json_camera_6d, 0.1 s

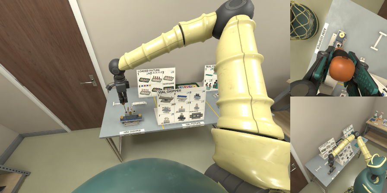R -149 15 663, -2 72 69, -26 -67 69, 30. Camera 750, 0 -73 -68
{"arm": {"position": [-0.149, 0.015, 0.663], "rotation": [-0.967, 0.162, -0.198, -0.255, -0.673, 0.694], "gripper": 0.030}}

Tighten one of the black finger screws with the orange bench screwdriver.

{"arm": {"position": [-0.149, 0.018, 0.667], "rotation": [-0.999, -0.038, 0.029, 0.048, -0.693, 0.719], "gripper": 0.021}}
